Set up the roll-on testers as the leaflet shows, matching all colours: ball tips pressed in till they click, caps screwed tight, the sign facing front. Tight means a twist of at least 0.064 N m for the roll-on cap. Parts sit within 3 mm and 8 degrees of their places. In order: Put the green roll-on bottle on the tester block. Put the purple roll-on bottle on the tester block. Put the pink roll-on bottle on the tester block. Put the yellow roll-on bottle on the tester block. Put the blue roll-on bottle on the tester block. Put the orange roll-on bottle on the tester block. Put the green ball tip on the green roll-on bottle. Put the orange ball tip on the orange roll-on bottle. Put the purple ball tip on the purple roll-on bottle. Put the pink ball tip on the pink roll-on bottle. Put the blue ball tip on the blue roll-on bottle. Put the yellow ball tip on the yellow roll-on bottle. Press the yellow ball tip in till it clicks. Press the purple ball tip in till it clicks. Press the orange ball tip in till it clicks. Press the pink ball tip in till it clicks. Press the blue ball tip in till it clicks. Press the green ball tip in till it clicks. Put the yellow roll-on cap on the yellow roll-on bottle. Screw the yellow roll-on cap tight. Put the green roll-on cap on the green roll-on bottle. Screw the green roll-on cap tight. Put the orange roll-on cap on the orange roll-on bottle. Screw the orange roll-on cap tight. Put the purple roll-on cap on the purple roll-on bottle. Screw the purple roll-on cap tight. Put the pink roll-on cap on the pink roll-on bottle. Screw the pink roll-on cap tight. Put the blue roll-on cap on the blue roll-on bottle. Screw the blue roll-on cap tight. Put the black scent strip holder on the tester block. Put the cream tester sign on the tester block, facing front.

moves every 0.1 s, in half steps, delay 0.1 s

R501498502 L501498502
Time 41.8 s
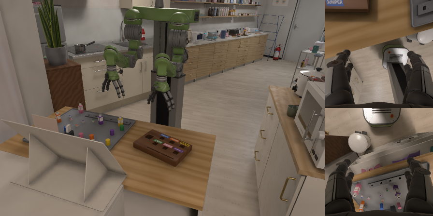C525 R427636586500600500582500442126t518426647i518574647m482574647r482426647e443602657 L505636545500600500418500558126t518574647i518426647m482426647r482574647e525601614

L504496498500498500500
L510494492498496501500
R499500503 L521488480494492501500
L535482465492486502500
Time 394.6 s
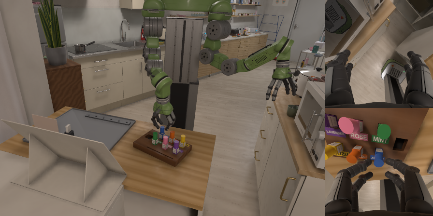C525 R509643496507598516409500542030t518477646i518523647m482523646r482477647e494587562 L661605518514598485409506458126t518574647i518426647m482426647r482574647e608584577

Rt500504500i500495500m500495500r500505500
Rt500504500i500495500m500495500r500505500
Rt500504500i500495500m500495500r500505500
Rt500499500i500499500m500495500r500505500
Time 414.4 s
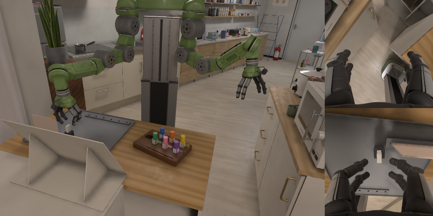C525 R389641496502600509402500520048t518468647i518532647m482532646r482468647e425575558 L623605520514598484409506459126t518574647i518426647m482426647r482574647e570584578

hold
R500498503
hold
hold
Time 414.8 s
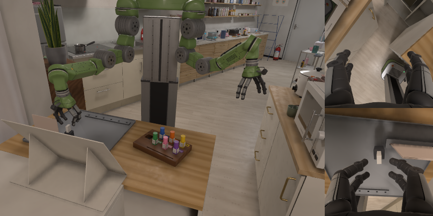C525 R389641495502600509402500520048t518468647i518532647m482532646r482468647e425575558 L623605519514598484409506459126t518574647i518426647m482426647r482574647e570584578

hold
hold
R499510501
R499520501
R500530503
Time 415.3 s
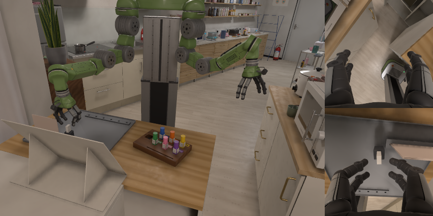C525 R389642495502600509402500520048t518468647i518532647m482532646r482468647e424575558 L623605519514598484409506459126t518574647i518426647m482426647r482574647e570584578

R500536503
R500538503
R500536503
R501532501
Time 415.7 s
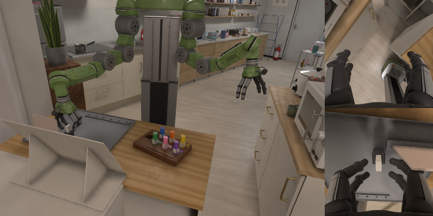C525 R389649496502600509402500520048t518468647i518532647m482532646r482468647e424579558 L623605520514598484409506459126t518574647i518426647m482426647r482574647e570584578

R500522503
R500512503
hold
hold
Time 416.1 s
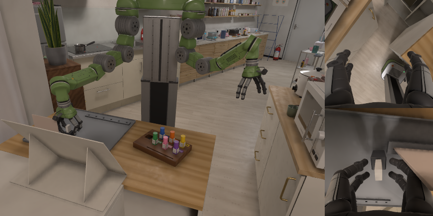C525 R389655496502600509402500520048t518468647i518532647m482532646r482468647e424581557 L623605519514598484409506459126t518574647i518426647m482426647r482574647e570584578

hold
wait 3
R501498504
hold
hold
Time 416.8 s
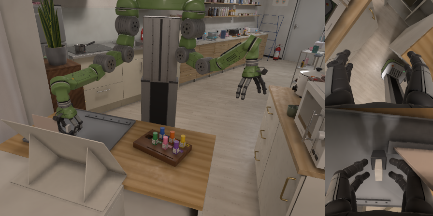C525 R389655496502600509402500520048t518468647i518532647m482532646r482468647e424581558 L623605519514598484409506459126t518574647i518426647m482426647r482574647e570584578

hold
Rt500506500i500494500m500495500r500505500
hold
Rt500506500i500494500r500505500
Rt500506500i500494500m500495500r500505500
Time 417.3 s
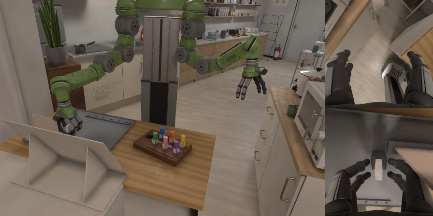C525 R389655496502600509402500520038t518473647i518528647m482528646r482472647e424581558 L623605519514598484409506459126t518574647i518426647m482426647r482574647e570584578

Rt500506500i500494500m500495500r500505500
Rt500506500i500494500r500505500
Rt500500499i500499499m500496500r500505500
Rm500496500r500505500
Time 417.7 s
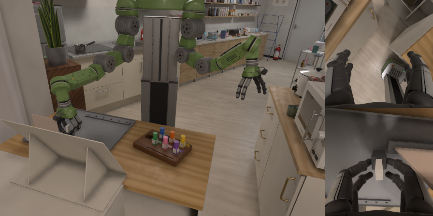C525 R389655496502600509402500520030t518478647i518524648m482523646r482478647e424581558 L623605520514598484409506459126t518574647i518426647m482426647r482574647e570584578

Ri500499499m500496500r500505500
Rm500496500r500505500
Rm500496500r500505500
Rt501500500m500496500r500505500
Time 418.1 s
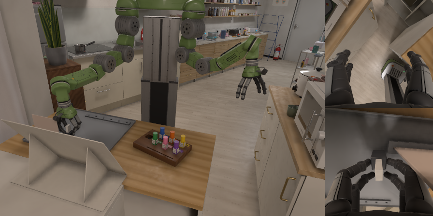C525 R389655496502600509402500520032t518476646i518525647m482519646r482483647e424581558 L623605519514598484409506459126t518574647i518426647m482426647r482574647e570584578

R501496501m500496500r500505500
R501494501m500496500r500504500
R500486503m500496500r500503500
R500476503m500496500
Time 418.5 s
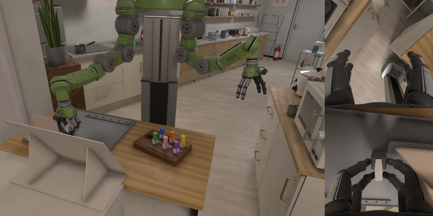C525 R389654496502600509402500520033t519476646i518525647m482514646r482489647e424581558 L623605519514598484409506459126t518574647i518426647m482426647r482574647e570584578

R507460502500504500500t500504499i500493498m500495498r500506497
R515442502499508501500t499511497i500483495m500487494r500515493
R524448503499512501500t499518494i500475491m500479489r500523488
R528470504500514500500t500519493i500475490m500481490r500520489
